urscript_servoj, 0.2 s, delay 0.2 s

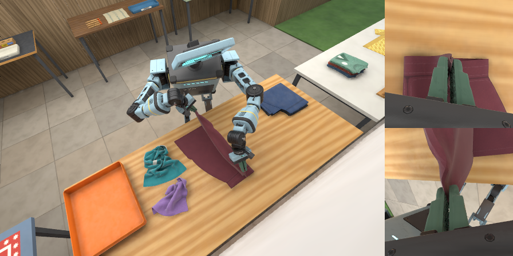R joints 117 29 -57 110 115 -94 60, 398 -39 1048, -23 46 -86, 39 -76 -52, 4. L joints 130 17 -103 57 73 -70 61, 763 193 918, 50 19 -85, 30 -95 -3, 6. Torso joints 341. Base. Camera 1105 -50 1874, -57 -1 -82, 9 99 -8
servoj([2.0444, 0.5008, -0.9864, 1.9128, 2.0010, -1.6437, 1.0472]) # right
rq_move(247) # right
servoj([2.2605, 0.2962, -1.7891, 0.9877, 1.2719, -1.2269, 1.0727]) # left
rq_move(242) # left
set_torso([0.341])
set_base([0.000, 0.000, 0.0000])

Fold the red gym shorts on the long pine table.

servoj([2.1047, 0.3810, -1.0199, 1.9099, 1.9682, -1.6297, 1.1309]) # right
rq_move(255) # right
servoj([2.2626, 0.3185, -1.7559, 0.9733, 1.3255, -1.2464, 1.0223]) # left
rq_move(239) # left
